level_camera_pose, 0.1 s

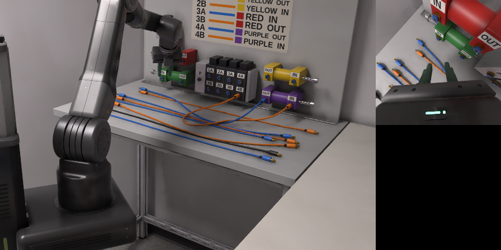R -75 457 1767, -10 87 49, 98 0 20, 31. Base. Camera 565, 1 36 93, 100 -4 0
R481614692490587549598500520031 B500500500

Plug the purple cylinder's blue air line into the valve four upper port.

R471616700485587548596500529031
